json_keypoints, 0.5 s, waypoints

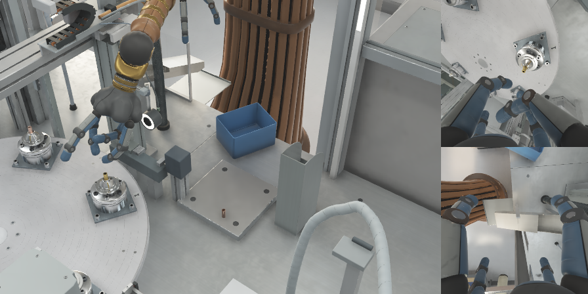R 408 -2 323, 0 0 -100, 66 -75 0, 195, tips 0 -110 179, 109 0 179, 0 109 179, -109 0 179. L 1029 246 318, 51 -7 -86, -85 9 -52, 58, tips 0 -32 131, 20 0 179, 0 -110 179, -20 0 179. Camera 1673 1117 1280, -59 -45 -67, -60 80 -1
{"right": {"points": [407.9, -2.1, 443.4, 336.6, 79.3, 323.8, 478.9, -82.4, 323.0], "thumb": [0.0, -109.6, 178.9], "index": [109.4, -0.1, 179.0], "middle": [0.0, 109.4, 179.0], "ring": [-109.4, -0.1, 179.0]}, "left": {"points": [968.0, 254.2, 421.2, 996.1, 249.7, 298.2, 1062.8, 242.4, 338.7], "thumb": [0.0, -31.8, 130.8], "index": [20.2, 0.0, 178.9], "middle": [0.0, -109.8, 178.8], "ring": [-20.2, 0.0, 178.9]}}

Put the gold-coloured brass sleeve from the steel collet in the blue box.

{"right": {"points": [407.9, -2.0, 443.2, 336.8, 79.5, 323.7, 479.0, -82.3, 322.8]}, "left": {"points": [966.6, 255.8, 385.4, 996.8, 251.7, 262.9, 1062.6, 242.4, 304.5], "thumb": [0.0, -31.3, 130.6], "index": [19.8, 0.0, 178.7], "ring": [-19.9, 0.0, 178.7]}}
